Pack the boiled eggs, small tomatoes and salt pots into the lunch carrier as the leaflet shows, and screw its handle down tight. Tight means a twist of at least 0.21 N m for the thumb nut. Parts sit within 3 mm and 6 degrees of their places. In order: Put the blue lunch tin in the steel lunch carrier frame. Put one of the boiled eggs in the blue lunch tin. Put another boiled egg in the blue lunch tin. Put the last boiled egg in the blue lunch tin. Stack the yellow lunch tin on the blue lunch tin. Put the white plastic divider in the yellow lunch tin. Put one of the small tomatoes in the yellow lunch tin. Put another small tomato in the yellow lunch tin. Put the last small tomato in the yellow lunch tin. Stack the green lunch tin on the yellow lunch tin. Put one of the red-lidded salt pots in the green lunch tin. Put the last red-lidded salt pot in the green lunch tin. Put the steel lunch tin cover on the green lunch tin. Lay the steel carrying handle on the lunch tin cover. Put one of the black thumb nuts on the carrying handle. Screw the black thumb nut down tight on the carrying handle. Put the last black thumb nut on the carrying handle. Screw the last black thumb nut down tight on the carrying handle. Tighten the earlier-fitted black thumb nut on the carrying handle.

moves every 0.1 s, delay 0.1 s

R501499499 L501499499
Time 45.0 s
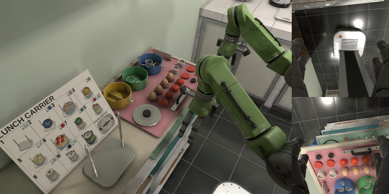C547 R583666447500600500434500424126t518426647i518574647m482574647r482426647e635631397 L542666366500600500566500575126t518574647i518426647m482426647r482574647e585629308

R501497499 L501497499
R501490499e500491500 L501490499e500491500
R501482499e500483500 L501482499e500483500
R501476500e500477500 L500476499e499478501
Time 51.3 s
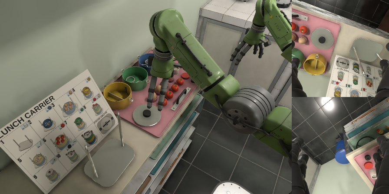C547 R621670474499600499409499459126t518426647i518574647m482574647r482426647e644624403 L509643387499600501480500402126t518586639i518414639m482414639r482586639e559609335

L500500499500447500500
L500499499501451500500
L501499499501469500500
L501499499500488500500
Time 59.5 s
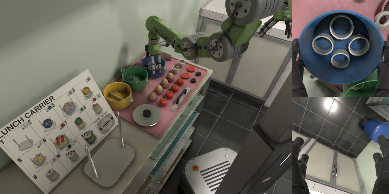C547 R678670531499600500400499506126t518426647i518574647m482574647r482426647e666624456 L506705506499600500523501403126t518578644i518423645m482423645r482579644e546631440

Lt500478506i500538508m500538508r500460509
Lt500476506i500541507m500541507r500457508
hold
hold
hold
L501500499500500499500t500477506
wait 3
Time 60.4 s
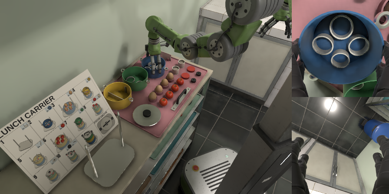C547 R678670531499600500400499506126t518426647i518574647m482574647r482426647e666624456 L506705506500600501523501403126t519575645i518427646m482427646r482575645e546631440

hold
L500498498
L500490498
L500481498
L500479500
L501484499
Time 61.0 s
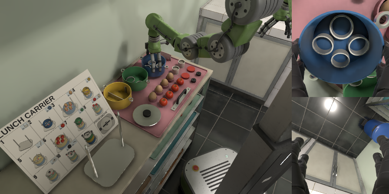C547 R678670531499600500400499506126t518426647i518574647m482574647r482426647e666624456 L506701505500600501523501403126t519576645i518427646m482427646r482575645e546631439

L500490500
hold
hold
L500499499
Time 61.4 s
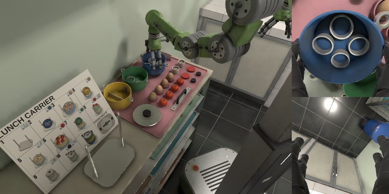C547 R679670531499600500400499506126t518426647i518574647m482574647r482426647e666624456 L506698506500600500523500403126t519576645i518427646m482427646r482575645e546630439

L500496499
L501483498
L501468498
L500457499
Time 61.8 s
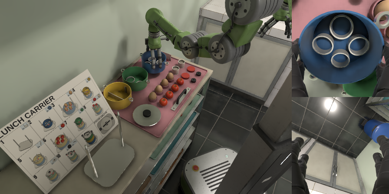C547 R678670531499600500400499506126t518426647i518574647m482574647r482426647e666624456 L506693506500600501523501403126t519576645i518427646m482427646r482575645e546630439

L498452498
L495450495
L492452490e495478502
L486455484499497500500e493477497
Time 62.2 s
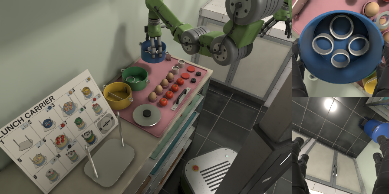C547 R679670531499600500400499506126t518426647i518574647m482574647r482426647e666624456 L505674504500600501522501403126t519575645i518427646m482427646r482575645e546624439

Re500502502 L481459478499494500500e492479494
L474468469499488500500e490485490
L468474463500484500500e488488487
L464482458499483500500e487491484
